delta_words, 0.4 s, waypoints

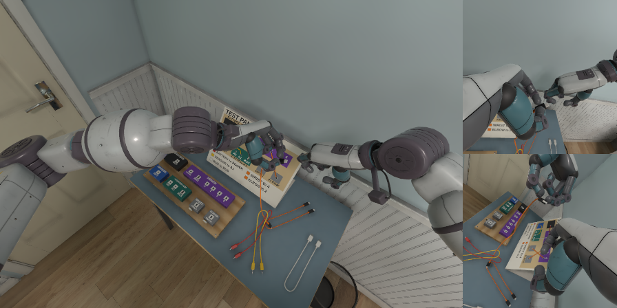R 269 525 326, 11 99 10, -74 1 67, 16, tips 24 32 133, 26 82 135, 9 54 92. L 142 459 330, 67 66 -34, -46 1 -89, 1, tips 27 -42 134, 27 -70 136, 9 -56 78. Base. Camera 910, 3 80 61, 100 -3 0

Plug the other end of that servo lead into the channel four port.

R left 31 down 30 away 5 tipaway 5 ccw 14 tipright 4 open 2t500499501i500502500m500500501 L left 2 up 85 tipnear 2 cw 4 tipright 3 close 1t501489495i502509495m500500501 B500500500
